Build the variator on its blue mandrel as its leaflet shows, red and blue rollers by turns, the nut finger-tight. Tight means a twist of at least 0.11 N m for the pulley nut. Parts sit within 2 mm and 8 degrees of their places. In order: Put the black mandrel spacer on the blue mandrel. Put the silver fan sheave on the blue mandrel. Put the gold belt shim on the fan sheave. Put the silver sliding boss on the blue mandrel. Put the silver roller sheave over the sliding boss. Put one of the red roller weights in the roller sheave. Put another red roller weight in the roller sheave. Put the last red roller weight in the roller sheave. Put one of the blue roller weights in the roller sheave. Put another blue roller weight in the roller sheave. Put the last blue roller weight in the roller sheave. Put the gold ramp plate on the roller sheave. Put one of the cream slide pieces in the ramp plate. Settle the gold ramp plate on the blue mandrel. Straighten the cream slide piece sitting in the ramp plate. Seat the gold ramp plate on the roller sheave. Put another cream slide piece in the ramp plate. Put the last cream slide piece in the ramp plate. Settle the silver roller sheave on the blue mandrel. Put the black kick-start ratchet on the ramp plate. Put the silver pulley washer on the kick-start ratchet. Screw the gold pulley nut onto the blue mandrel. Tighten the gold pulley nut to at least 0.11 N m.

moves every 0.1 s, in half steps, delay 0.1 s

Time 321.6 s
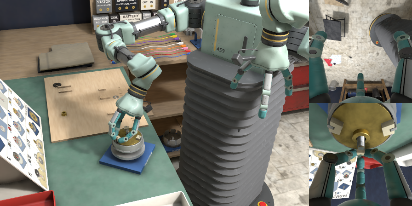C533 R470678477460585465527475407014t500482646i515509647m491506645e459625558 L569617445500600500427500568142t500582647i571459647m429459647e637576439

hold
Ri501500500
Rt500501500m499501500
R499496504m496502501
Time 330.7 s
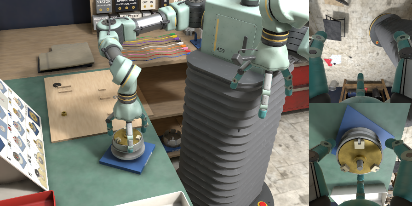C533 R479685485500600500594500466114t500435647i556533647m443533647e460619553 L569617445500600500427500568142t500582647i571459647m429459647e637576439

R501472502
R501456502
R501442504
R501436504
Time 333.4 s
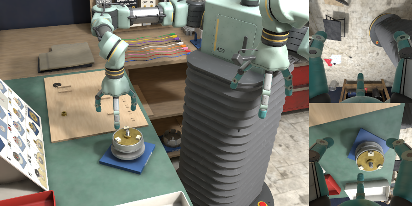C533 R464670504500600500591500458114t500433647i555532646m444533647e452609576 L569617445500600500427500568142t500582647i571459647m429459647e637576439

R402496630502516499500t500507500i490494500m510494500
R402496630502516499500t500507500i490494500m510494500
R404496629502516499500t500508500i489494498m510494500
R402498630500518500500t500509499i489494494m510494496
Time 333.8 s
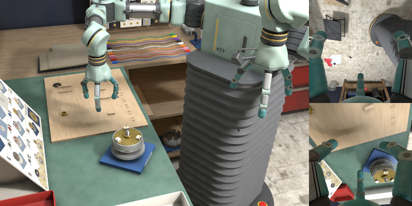C533 R448670525501600500587500450090t500441647i543525647m456526647e450609599 L569617446500600500427500568142t500582647i571459647m429459647e637576439

R404498629501518502500t500509499i490494490m510494492
R402498630501516502500t500509500i490494488m510494489
R404498629502516499500t500511497i496498494m505497494
R404498629502516499500t500512493i497498495m504498494
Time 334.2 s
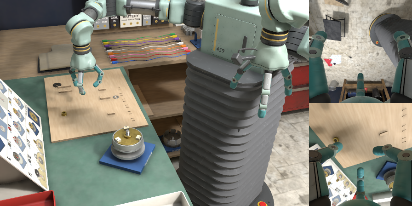C533 R431670547500600500581500442062t500452646i529517635m469518638e452609616 L569617446500600500427500568142t500582647i571459647m429459647e637576439

R404504629502518499500t500512490m503498496
R404516629501516502500t500510490i499500499m500500499
R404538629501516502500t500506498i496498498m504498498
R404560629501516502500t500498502i499500500m501500499
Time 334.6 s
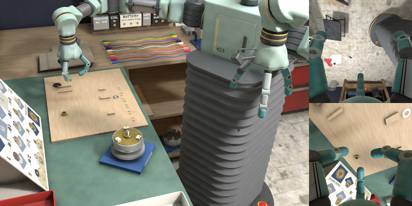C533 R414672569501600500575499434049t500467636i528516633m471516634e456611627 L569617446500600500427500568142t500582647i571459647m429459647e637576439

R404578629502518501500t500500499
R405588627502516501500t500501497i500499500m500500499
R416586613502514501500t500504496i496498498m504497497
R430578595501512502500t500501499i501500501m500500499
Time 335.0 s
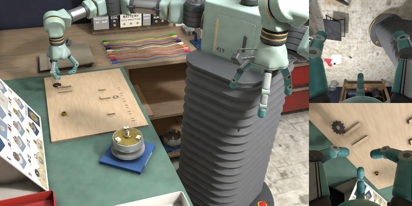C533 R398685590502600501568499427047t500467635i526515632m473516633e456616626 L569617446500600500427500568142t500582647i571459647m429459647e637576439

R453556564t500500499i502501501
R473536540501506502500t500500499m498501501
hold
R498504507501502502500t500500499
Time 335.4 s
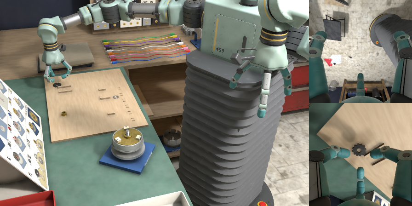C533 R389695601502600501565499424046t500468633i527515633m473515632e454621622 L569617446500600500427500568142t500582647i571459647m429459647e637576439

hold
hold
hold
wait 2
R506496498
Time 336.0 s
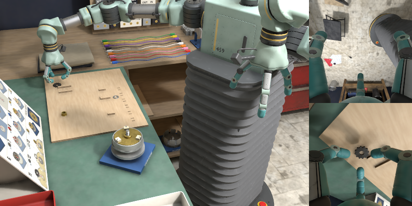C533 R389696602501600501565500424047t500468633i527516633m473515632e454621622 L569617446500600500427500568142t500582647i571459647m429459647e637576439

R507494496
hold
hold
hold
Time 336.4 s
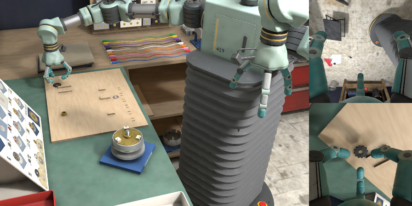C533 R389696601501600501565500424047t500468633i527516633m473515632e454621622 L569617446500600500427500568142t500582647i571459647m429459647e637576439

R504502499
R504510499499500502500
R504522499
R504532499
R504532499
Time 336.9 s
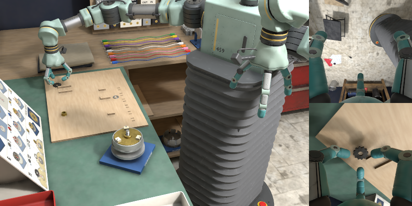C533 R389699601500600500565500424047t500468633i527516633m473515632e455622622 L569617446500600500427500568142t500582647i571459647m429459647e637576439

R504524499
hold
hold
hold
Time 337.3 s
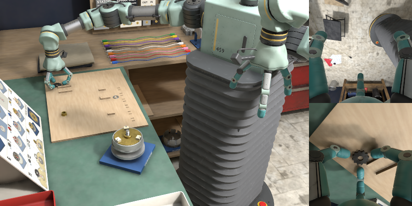C533 R389703601500600500565500424047t500468633i527516633m473515632e454624621 L569617446500600500427500568142t500582647i571459647m429459647e637576439

Rt500503500i496498500m503498501
Rt500504500i495497500m504498501
Rm504498500
Rt500505500i495497500m505497500
Rt500506500i495497500m505497500
